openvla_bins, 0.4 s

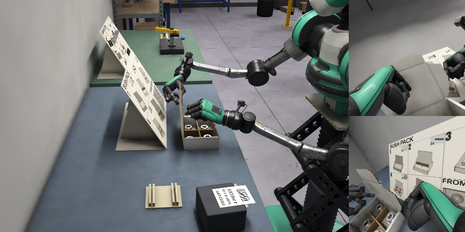R 10 -56 1431, 27 87 -42, -95 16 -28, 0, tips 21 44 80, 18 47 124, 6 44 74, -10 40 66, -22 39 60. L 51 -8 1298, -81 27 52, 53 71 46, 0, tips 21 -44 80, 17 -48 125, 6 -43 74, -10 -40 66, -23 -39 60. Base. Camera 717, -1 -89 -47

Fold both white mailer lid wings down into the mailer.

138 130 125 128 138 133 0 128 128 128 128 128 128 128 128 128 128 128 128 128 128 128 127 128 128 128 128 128 0 128 128 128 128 128 128 128 128 128 128 128 128 128 128 128 128 128 128
